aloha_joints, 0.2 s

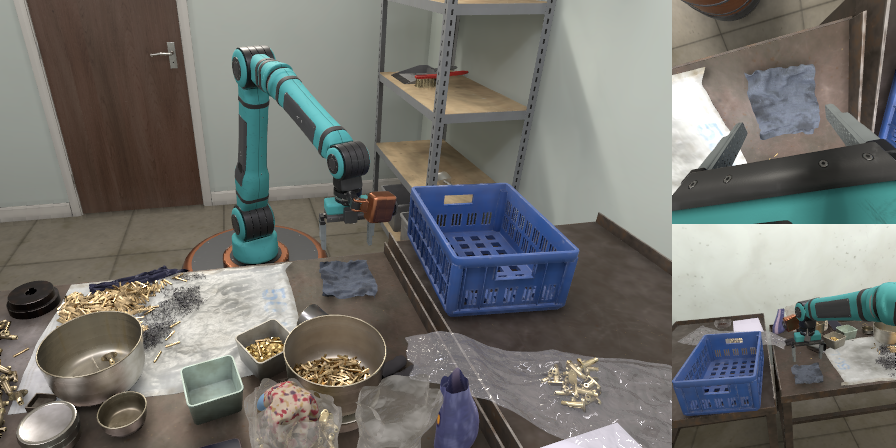R joints -20 7 101 0 72 20, 674 225 871, 0 0 -100, 0 100 0, 110. Camera 1737 -24 1511, -86 18 -47, 20 98 1
[-0.351, 0.117, 1.769, 0.001, 1.251, 0.353, 1.00]

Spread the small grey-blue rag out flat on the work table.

[-0.370, 0.116, 1.796, -0.009, 1.228, 0.424, 0.64]
